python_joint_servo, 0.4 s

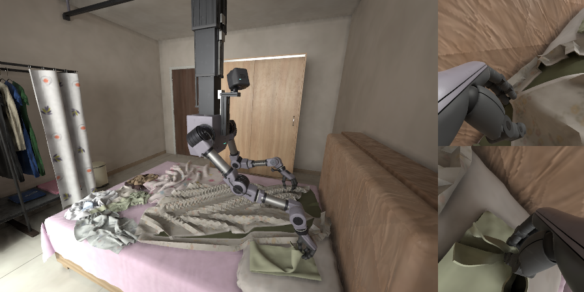R joints 38 -8 42 -3 -59 -10, 614 -181 616, -27 -7 -96, 93 24 -28, 0, tips 15 45 121, 21 57 125, 5 56 125, -11 50 122, -29 51 109. L joints 2 21 104 35 -61 -18, 512 327 716, 14 -6 -99, -92 36 -15, 41, tips 15 -19 125, 23 -74 126, 5 -75 125, -13 -75 121, -34 -76 109. Torso joints 351. Base. Camera 534 -1061 1380, -39 88 -25, 91 41 1
right.servo_j([0.656, -0.133, 0.727, -0.046, -1.030, -0.180])
right.gripper.move(0.000)
right.move_thumb(0.015, 0.045, 0.121)
right.move_index(0.021, 0.057, 0.125)
right.move_middle(0.005, 0.056, 0.125)
right.move_ring(-0.011, 0.050, 0.122)
right.move_little(-0.029, 0.051, 0.109)
left.servo_j([0.034, 0.369, 1.818, 0.615, -1.072, -0.312])
left.gripper.move(0.041)
left.move_thumb(0.015, -0.019, 0.125)
left.move_index(0.023, -0.074, 0.126)
left.move_middle(0.005, -0.075, 0.125)
left.move_ring(-0.013, -0.075, 0.121)
left.move_little(-0.034, -0.076, 0.109)
torso.move(0.351)
base.move(0.000, 0.000, 0.000)

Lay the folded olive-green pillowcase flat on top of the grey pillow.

right.servo_j([0.661, -0.133, 0.719, -0.045, -1.027, -0.179])
right.move_thumb(0.019, 0.069, 0.108)
right.move_index(0.019, 0.039, 0.117)
right.move_middle(0.005, 0.046, 0.121)
left.servo_j([0.038, 0.368, 1.815, 0.615, -1.073, -0.313])
left.move_ring(-0.013, -0.075, 0.122)
base.move(0.008, 0.003, 0.000)
